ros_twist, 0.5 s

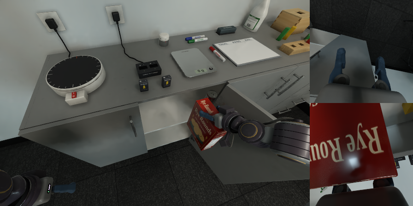R 405 -314 844, 80 0 -60, 0 100 0, 64. L 300 242 852, 0 0 -100, 0 100 0, 72. Base. Head -17 54. Camera 229 -22 1258, 56 -17 -81, -30 -96 0

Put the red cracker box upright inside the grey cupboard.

right_twist: {linear: {x: 0.037, y: 0.088, z: -0.196}, angular: {x: 0.00, y: -0.01, z: -0.01}}
right_gripper: {position: 0.056}
left_twist: {linear: {x: 0.001, y: -0.002, z: 0.000}, angular: {x: 0.00, y: 0.00, z: 0.00}}
left_gripper: {position: 0.072}
cmd_vel: {linear: {x: 0.000, y: 0.000}, angular: {z: 0.000}}
head: {pan: 0.00, tilt: 0.00}
